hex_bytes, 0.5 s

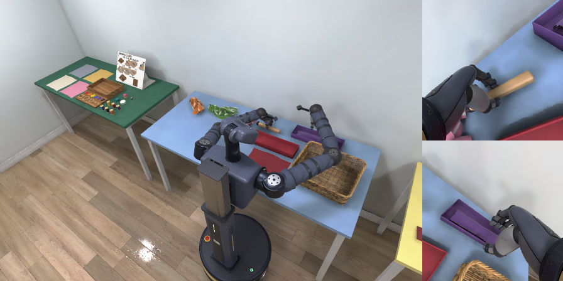R 553 1142 1285, 1 100 0, 55 0 83, 44, tips 14 16 124, 21 76 126, 4 74 125, -12 74 121, -27 77 109. L 304 1306 1489, 0 100 0, -58 0 -82, 19, tips 15 -27 124, 24 -60 126, 7 -62 125, -10 -40 60, -21 -39 54. Base. Camera 1336, -7 69 72, 99 10 0

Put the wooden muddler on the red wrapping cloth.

75E5E57DF80F8218248AE80080080080080080080080080080080080080080080085590C502800800800F5D8008008008008008008008008007F57EB7DC7FA7ED7D9800800800
